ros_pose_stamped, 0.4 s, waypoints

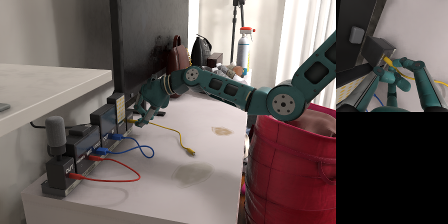R 508 -459 48, 46 -32 -83, -69 46 -56, 16, tips 0 29 104, 9 5 147, -9 5 148. Base. Camera 688 457 405, -28 -90 -33, -96 30 0
pose: {position: {x: 0.5083, y: -0.4586, z: 0.0483}, orientation: {x: -0.451, y: 0.843, z: -0.259, w: 0.135}}
gripper: {position: 0.0165}
thumb: {thumb_x: 0.0000, thumb_y: 0.0285, thumb_z: 0.1038}
index: {index_x: 0.0091, index_y: 0.0052, index_z: 0.1475}
middle: {middle_x: -0.0092, middle_y: 0.0053, middle_z: 0.1477}
base: {forward: 0.0000, left: 0.0000, turn_left: 0.000}

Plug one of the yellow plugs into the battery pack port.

pose: {position: {x: 0.5092, y: -0.4590, z: 0.0493}, orientation: {x: -0.449, y: 0.842, z: -0.265, w: 0.137}}
gripper: {position: 0.0019}
thumb: {thumb_x: 0.0000, thumb_y: 0.0295, thumb_z: 0.1058}
index: {index_x: -0.0021, index_y: -0.0013, index_z: 0.1410}
middle: {middle_x: 0.0025, middle_y: -0.0015, middle_z: 0.1411}
base: {forward: 0.0002, left: 0.0000, turn_left: 0.000}
